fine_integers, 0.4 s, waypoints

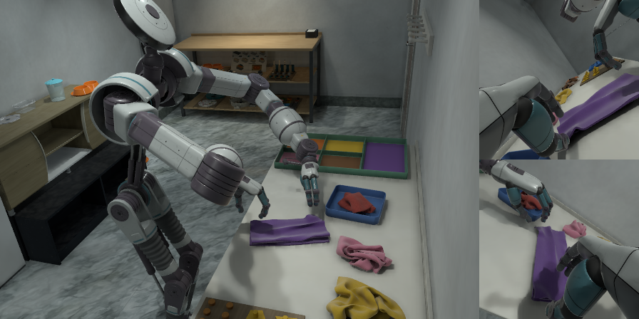R 416 -88 96, 0 0 -100, 98 -18 0, 66, tips 21 15 153, 30 101 154, 5 101 155. L 633 28 71, 14 -56 -82, -17 80 -57, 34, tips 21 -31 153, 30 -85 155, 6 -85 154. Base. Camera 716 -1452 1024, -21 87 -45, 98 20 -7
41590,-8835,9556,24076,20138,-15,6564,2079,1477,15333,2976,10088,15434,549,10074,15477,63286,2829,7068,-3176,29038,-9141,3372,2100,-3101,15295,2970,-8505,15468,588,-8521,15428,0,0,0

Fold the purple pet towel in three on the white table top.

41572,-8837,9572,24078,20143,-8,6554,2096,1446,15333,2973,10135,15435,553,10086,15474,63081,2756,8923,-182,30451,-6579,3970,2099,-2780,15296,2972,-8884,15467,588,-8771,15426,-7,4,1
